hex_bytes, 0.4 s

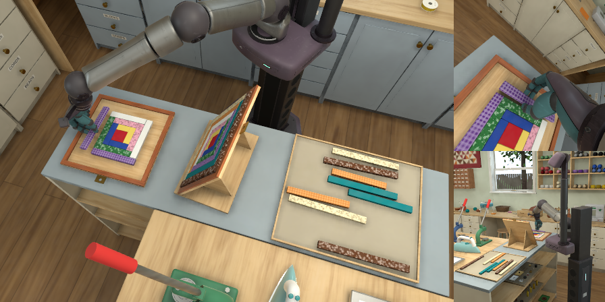R -448 964 572, 28 96 -8, -92 29 24, 17, tips 15 30 124, 24 63 125, 6 62 125, -10 43 56, -22 42 50. Base. Camera 1894, 1 89 45, 100 -1 0

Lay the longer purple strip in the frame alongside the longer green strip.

7F982387B800800800F9B800800800800800800800800800800800800800800800800800800
